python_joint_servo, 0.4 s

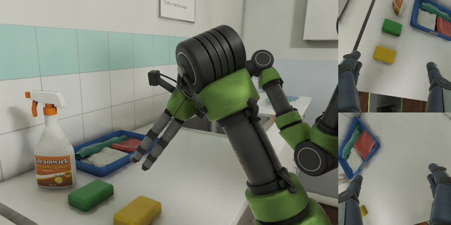R joints 39 7 137 56 -96 128, 486 -376 163, 50 0 -87, -69 -61 -40, 126, tips 0 -75 145, 12 74 146, -12 74 146. L joints -6 13 139 49 -104 115, 512 71 196, 54 -20 -82, -9 -98 18, 126, tips 0 75 146, 12 -74 147, -12 -74 147. Torso joints 610. Base. Camera 333 561 381, 30 -92 -24, -95 -31 1
right.servo_j([0.682, 0.118, 2.396, 0.975, -1.667, 2.242])
right.gripper.move(0.126)
right.move_thumb(0.000, -0.075, 0.145)
right.move_index(0.012, 0.074, 0.146)
right.move_middle(-0.012, 0.074, 0.146)
left.servo_j([-0.112, 0.222, 2.419, 0.862, -1.809, 2.013])
left.gripper.move(0.126)
left.move_thumb(0.000, 0.075, 0.146)
left.move_index(0.012, -0.074, 0.147)
left.move_middle(-0.012, -0.074, 0.147)
torso.move(0.610)
base.move(0.000, 0.000, 0.000)

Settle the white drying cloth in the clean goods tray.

finish()
